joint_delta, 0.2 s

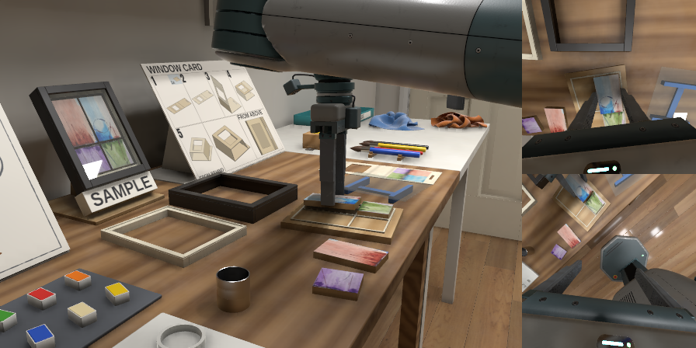R joints 147 14 -99 132 -40 62 -30, 273 -2 232, 0 0 -100, -76 -65 0, 128. L joints 98 4 -96 93 -80 88 93, 535 -81 38, -4 6 -100, 10 -99 -6, 55. Torso joints 559. Base. Camera 243 695 297, 48 -84 -26, -87 -49 -1

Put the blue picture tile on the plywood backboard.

L497499498500497497500493 B500500500
